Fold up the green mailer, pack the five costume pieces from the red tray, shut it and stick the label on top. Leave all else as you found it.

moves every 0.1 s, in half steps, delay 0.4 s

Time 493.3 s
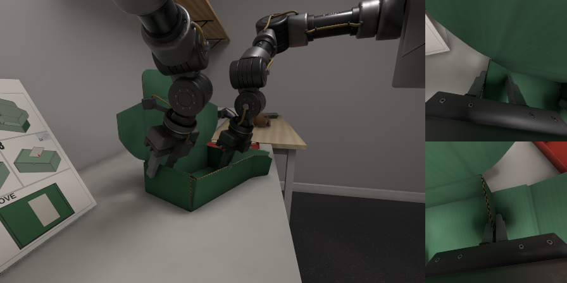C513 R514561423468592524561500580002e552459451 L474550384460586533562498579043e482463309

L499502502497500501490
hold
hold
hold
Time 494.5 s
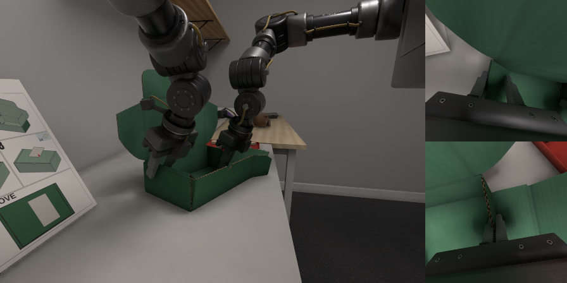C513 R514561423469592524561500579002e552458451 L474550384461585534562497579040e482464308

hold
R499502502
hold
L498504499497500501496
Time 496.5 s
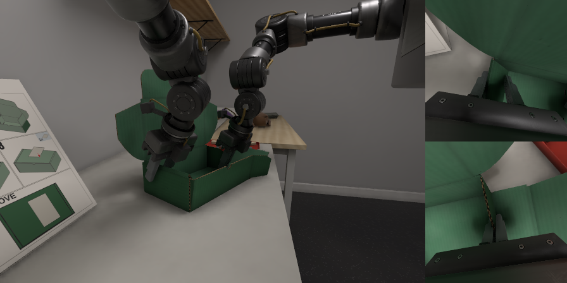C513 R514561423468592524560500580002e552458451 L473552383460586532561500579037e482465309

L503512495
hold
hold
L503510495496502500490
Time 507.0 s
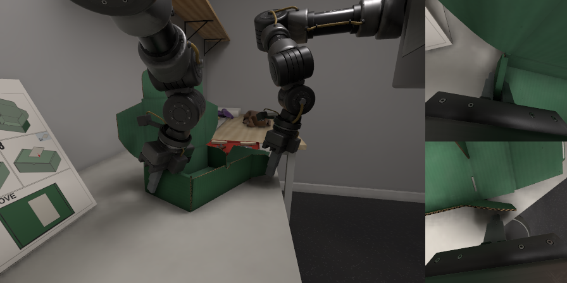C513 R545559408479597513562503578000e551458449 L472559380462589525561504579011e483468311

R443506515480498502500
R436508500479496497500
R436508484479496492500
R443508472480494491500e487506486
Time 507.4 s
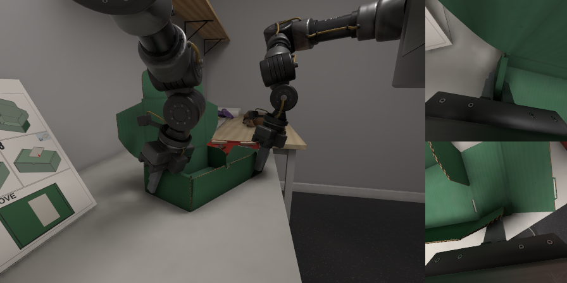C513 R538559418472596502561516577000e563460469 L472559380462589525561504579011e483468310

R455506465480494491500
R470504460484496491500
R481502452488496493500
R494500446
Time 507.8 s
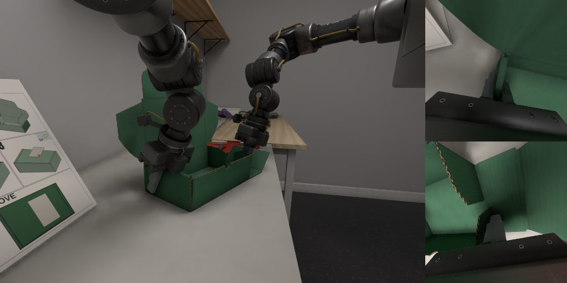C513 R527560418474596488560526576000e568462474 L472559380462589525561504579011e483468310

R505500452498500499500
R504502505502502501500
R498500559505502503500
R511494585512504507500
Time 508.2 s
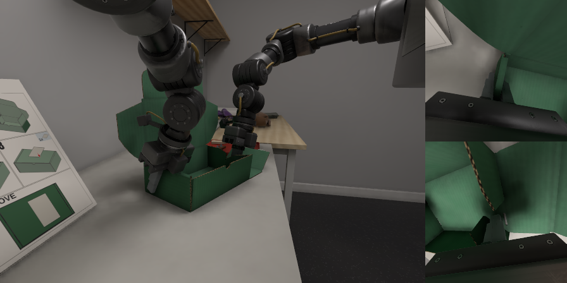C513 R520561409480595476559531575000e565464469 L472559380462589525561504579011e483468310

R528486583519506511500e533466540
R532474576518506508500
R528464576515504502500
R523464580510502494500
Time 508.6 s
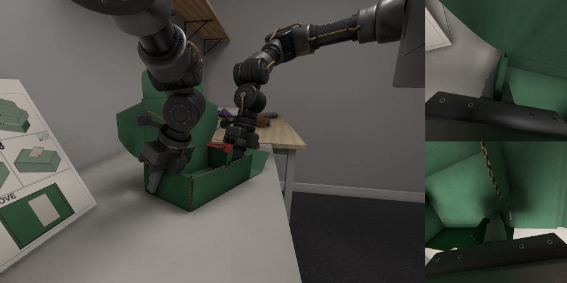C513 R521560409479595478559530575000e565464470 L472559380462589525561504579011e483468310

R518466584507500492500
R519470583508500491500
R525478581509500492500
R534492582513500494500e539472525
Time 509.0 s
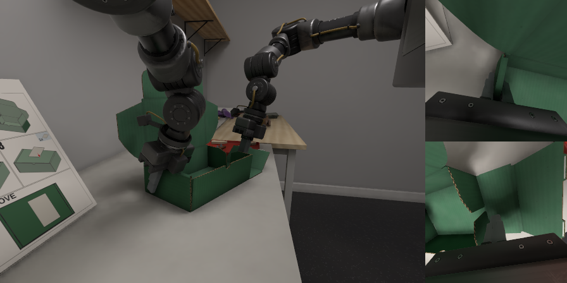C513 R528555425473596490560524576000e572456478 L472559380462589525561504579011e483468310

R538504578515500495500 Le502516504
R525506549
hold
hold
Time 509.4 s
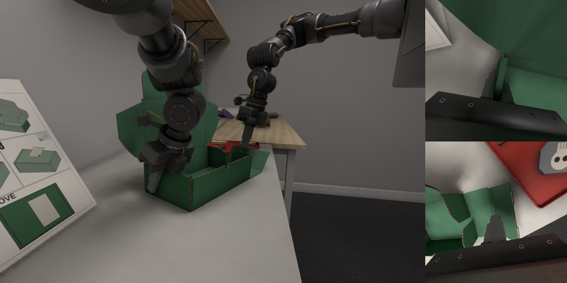C513 R533548442478597496561517577000e581449486 L472559380462589525561504579011e483468310

hold
hold
hold
R494504503
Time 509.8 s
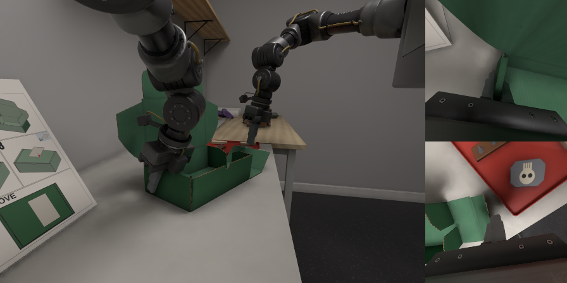C513 R539548453480598502561511578000e587446489 L472559380462589526561504579010e483468310

hold
hold
R495502501
hold
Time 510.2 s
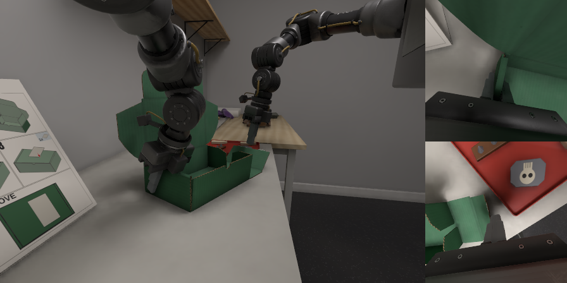C513 R539548453480598503561510578000e586446489 L472559380462589526561503579010e483468310

hold
R497528501
R500554500
R504570500
R501562498
R491532488500502500500
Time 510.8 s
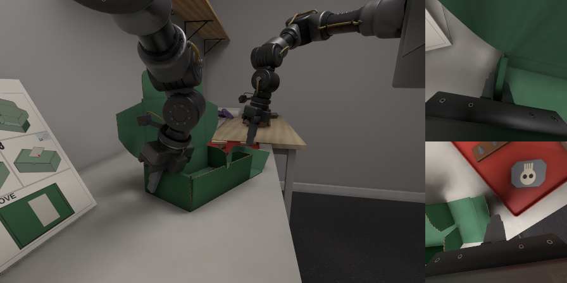C513 R538548453480598503561510578000e586446489 L472559380462589526561503579010e483468310

R480498479
R475490479
R479498484500500500540
R486504492500500500540
